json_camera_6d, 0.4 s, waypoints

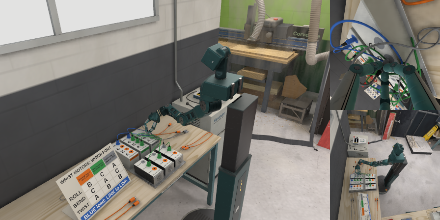R -130 170 2000, -41 91 -9, 91 40 -12, 7, tips 0 -15 152, 4 2 147, -13 7 151. Base. Camera 1252, -2 -88 -48
{"arm": {"position": [-0.130, 0.170, 2.000], "rotation": [0.070, 0.133, 0.989, 0.907, 0.403, -0.118], "gripper": 0.007, "thumb": [0.000, -0.015, 0.152], "index": [0.004, 0.002, 0.147], "middle": [-0.013, 0.007, 0.151]}, "base": [0.000, 0.000, 0.000]}

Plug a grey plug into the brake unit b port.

{"arm": {"position": [-0.130, 0.174, 2.001], "rotation": [0.071, 0.134, 0.988, 0.908, 0.401, -0.120], "gripper": 0.000, "thumb": [0.000, -0.005, 0.147], "index": [0.005, 0.002, 0.147], "middle": [-0.001, 0.001, 0.145]}, "base": [0.000, 0.000, 0.000]}
